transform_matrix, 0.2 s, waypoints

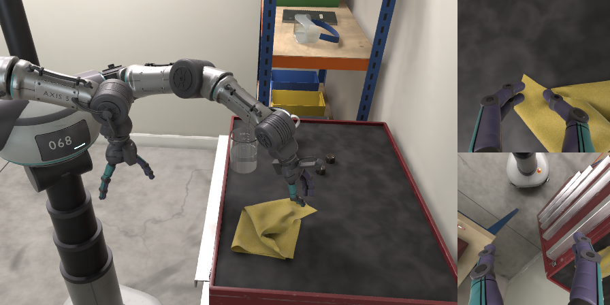R 324 33 1090, 0 0 -100, 0 100 0, 83, tips 0 -50 96, 8 49 97, -8 49 97. L 513 340 1007, 36 25 -90, 33 -94 -13, 20, tips 0 16 96, 8 -15 97, -8 -15 97. Camera 891 -208 1573, -62 54 -57, 65 76 1
right matrix: -1.000 -0.001 0.001 0.324 -0.001 1.000 0.000 0.033 -0.001 0.000 -1.000 1.090; gripper: 0.083; thumb: 0.000 -0.050 0.096; index: 0.008 0.049 0.097; middle: -0.008 0.049 0.097
left matrix: 0.873 0.329 0.360 0.513 0.247 -0.935 0.254 0.340 0.420 -0.133 -0.898 1.007; gripper: 0.020; thumb: 0.000 0.016 0.096; index: 0.008 -0.015 0.097; middle: -0.008 -0.015 0.097

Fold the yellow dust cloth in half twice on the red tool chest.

right matrix: -1.000 -0.001 0.001 0.324 -0.001 1.000 0.000 0.032 -0.001 0.000 -1.000 1.090
left matrix: 0.897 0.314 0.312 0.509 0.256 -0.943 0.213 0.349 0.361 -0.112 -0.926 1.006
